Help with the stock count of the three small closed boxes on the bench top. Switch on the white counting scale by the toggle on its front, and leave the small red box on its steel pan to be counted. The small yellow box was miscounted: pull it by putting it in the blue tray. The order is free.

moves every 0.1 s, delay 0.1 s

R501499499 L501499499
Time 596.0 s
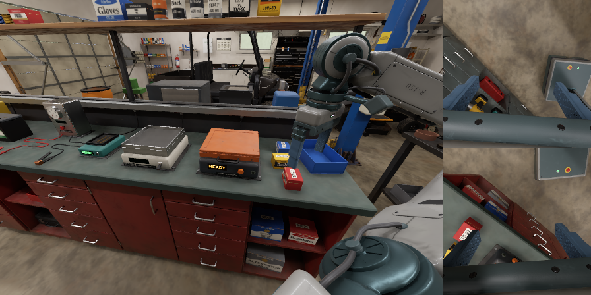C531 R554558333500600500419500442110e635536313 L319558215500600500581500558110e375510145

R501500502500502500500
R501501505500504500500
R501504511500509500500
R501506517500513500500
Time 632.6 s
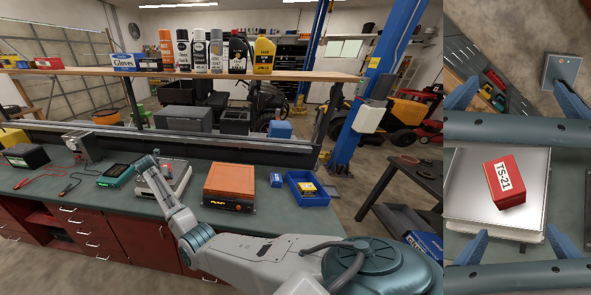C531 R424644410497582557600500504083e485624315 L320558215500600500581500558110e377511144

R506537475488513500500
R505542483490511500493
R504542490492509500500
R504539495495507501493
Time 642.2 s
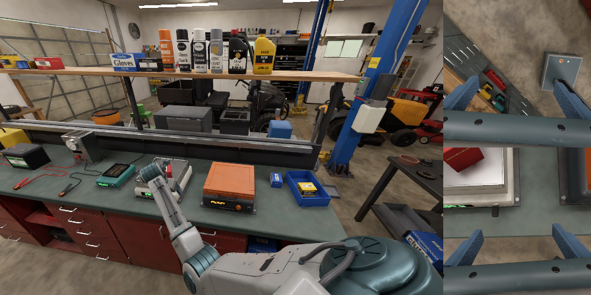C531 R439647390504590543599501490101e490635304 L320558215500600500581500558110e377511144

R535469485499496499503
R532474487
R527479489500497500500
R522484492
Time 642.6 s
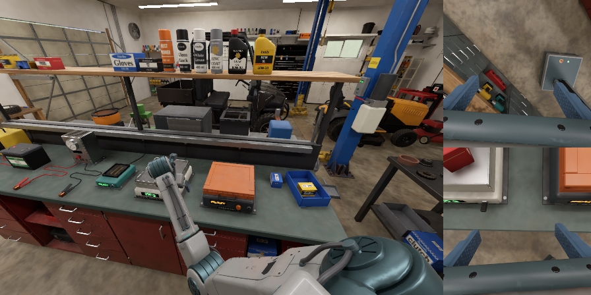C531 R449637385502591542600500494109e493638302 L320558215500600500581500558110e376511145

R516489494
R510493496
hold
hold
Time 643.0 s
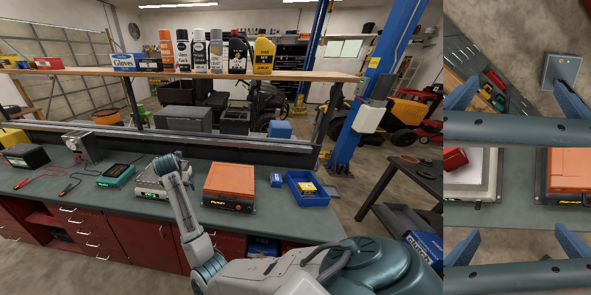C531 R455633383501591542600500496109e495640302 L319558215500600500581500558110e376511145

hold
hold
hold
hold
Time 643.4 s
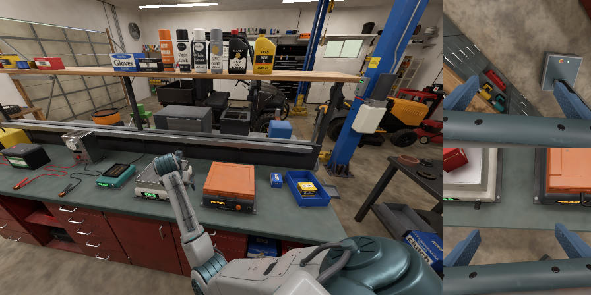C531 R455633383502591542600500496109e495640302 L320558215500600500581500558110e377511145

hold
hold
hold
hold
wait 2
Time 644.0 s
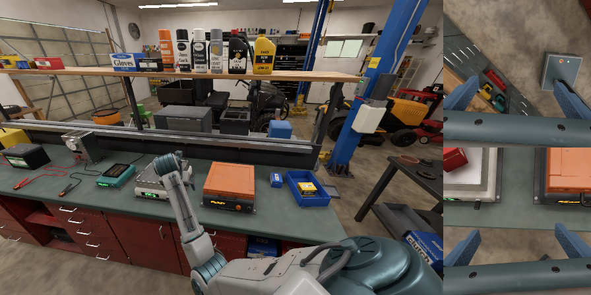C531 R455633383502591542600500496109e495640302 L320558215500600500581500558110e376511145

hold
hold
hold
hold
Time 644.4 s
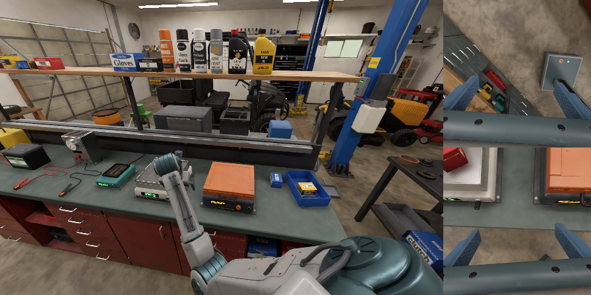C531 R455633383502591542600500496109e495640302 L320558215500600500581500558110e376511145

done
